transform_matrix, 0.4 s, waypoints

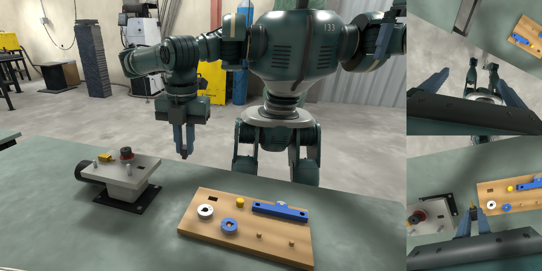R 422 -318 163, 0 0 -100, 15 99 0, 15. L 310 168 361, 0 0 -100, 0 -100 0, 110. Base. Camera 869 -229 420, -89 -9 -44, -10 100 0
right matrix: -0.988 0.153 -0.001 0.422 0.153 0.988 0.003 -0.318 0.002 0.003 -1.000 0.163; gripper: 0.015
left matrix: 1.000 0.001 0.001 0.310 0.001 -1.000 0.001 0.168 0.001 -0.001 -1.000 0.361; gripper: 0.110
base: 0.000 0.000 0.000

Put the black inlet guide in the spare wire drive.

right matrix: -0.754 -0.657 0.000 0.422 -0.657 0.754 0.002 -0.371 -0.001 0.001 -1.000 0.185; gripper: 0.000
